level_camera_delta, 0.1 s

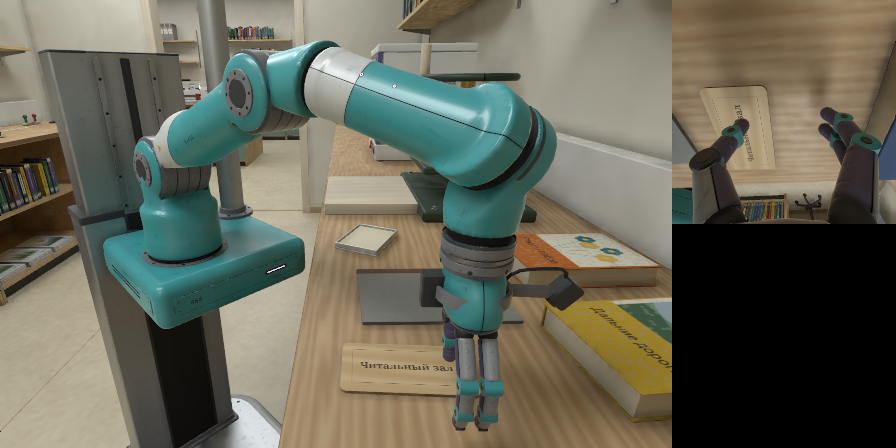R 118 276 300, 0 100 0, -6 0 -100, 72, tips 0 -44 122, 10 43 123, -10 43 123. Camera 317, 0 35 94, 100 1 0

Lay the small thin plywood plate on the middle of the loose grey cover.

R494499516500500500501t500500500i500500500m500500500
